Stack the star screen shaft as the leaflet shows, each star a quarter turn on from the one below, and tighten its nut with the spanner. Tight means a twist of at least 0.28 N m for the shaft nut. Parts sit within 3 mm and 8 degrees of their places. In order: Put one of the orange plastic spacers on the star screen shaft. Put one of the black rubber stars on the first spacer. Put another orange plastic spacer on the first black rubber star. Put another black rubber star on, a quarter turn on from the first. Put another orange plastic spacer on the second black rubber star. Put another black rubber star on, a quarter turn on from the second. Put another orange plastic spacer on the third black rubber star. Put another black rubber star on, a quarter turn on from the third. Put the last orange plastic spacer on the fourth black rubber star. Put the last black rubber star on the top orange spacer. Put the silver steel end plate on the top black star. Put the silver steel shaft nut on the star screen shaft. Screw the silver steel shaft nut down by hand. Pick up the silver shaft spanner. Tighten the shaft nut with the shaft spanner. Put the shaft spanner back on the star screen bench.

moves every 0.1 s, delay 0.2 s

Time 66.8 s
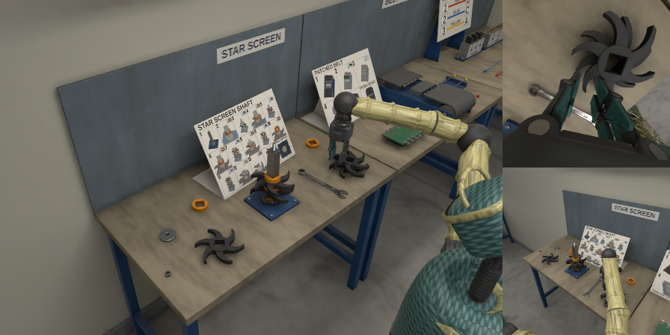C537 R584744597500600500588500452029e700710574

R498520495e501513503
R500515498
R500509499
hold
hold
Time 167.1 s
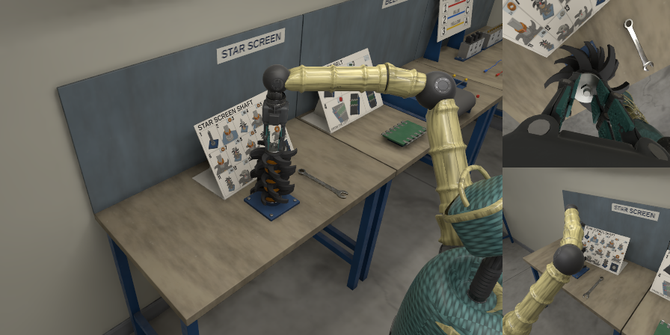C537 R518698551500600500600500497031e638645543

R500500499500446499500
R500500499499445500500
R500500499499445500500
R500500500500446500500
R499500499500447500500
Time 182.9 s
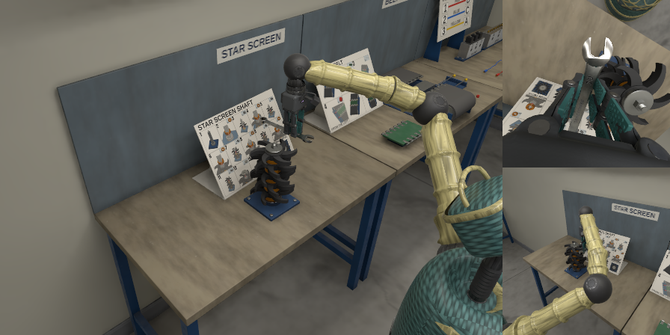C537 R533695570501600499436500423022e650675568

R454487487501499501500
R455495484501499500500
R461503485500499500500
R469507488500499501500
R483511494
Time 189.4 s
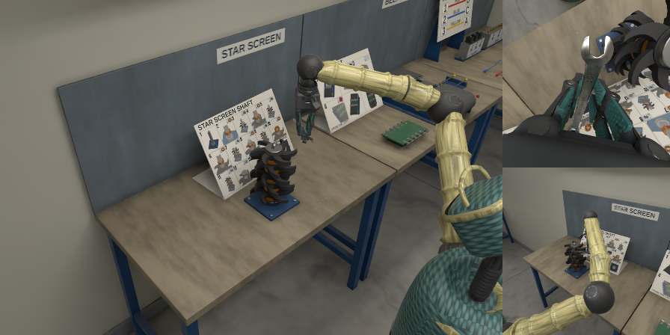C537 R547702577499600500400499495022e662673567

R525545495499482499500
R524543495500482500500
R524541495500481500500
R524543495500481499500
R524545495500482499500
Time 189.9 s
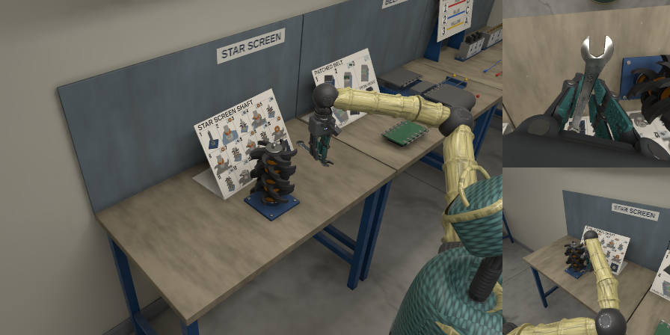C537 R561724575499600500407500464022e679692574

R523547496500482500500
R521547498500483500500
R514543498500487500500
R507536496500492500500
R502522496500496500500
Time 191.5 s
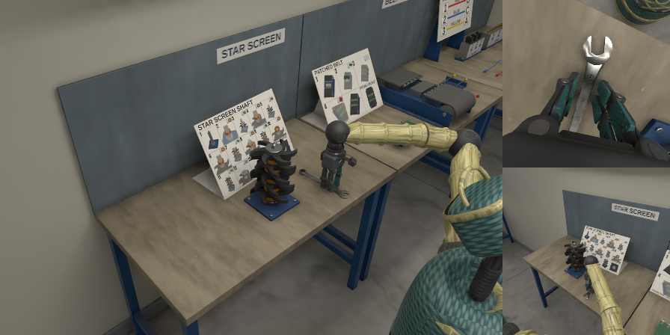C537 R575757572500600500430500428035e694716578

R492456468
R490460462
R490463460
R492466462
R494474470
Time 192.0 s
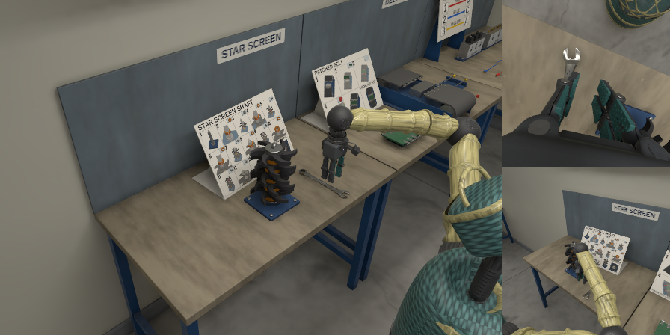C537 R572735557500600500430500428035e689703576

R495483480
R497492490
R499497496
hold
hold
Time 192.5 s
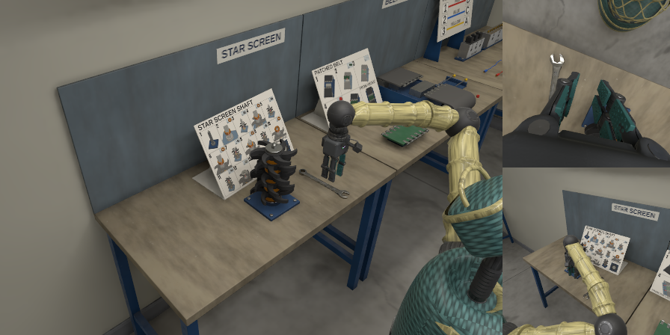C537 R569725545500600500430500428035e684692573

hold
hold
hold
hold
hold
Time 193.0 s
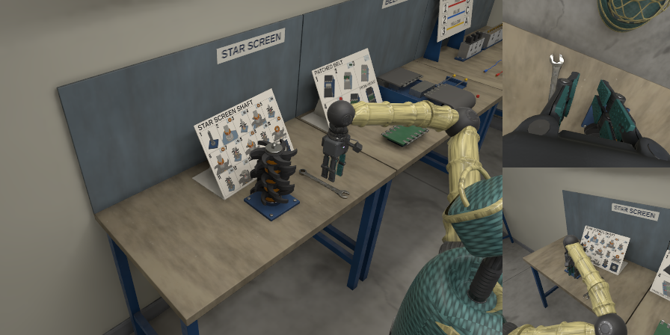C537 R569725545500600500430500428035e683692573

hold
hold
hold
hold
hold
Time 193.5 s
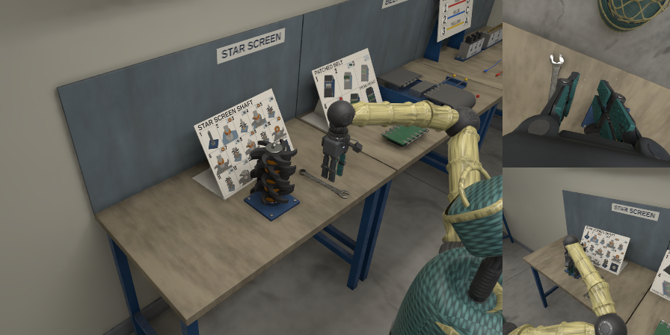C537 R569725545500600500430500428035e684692573

done
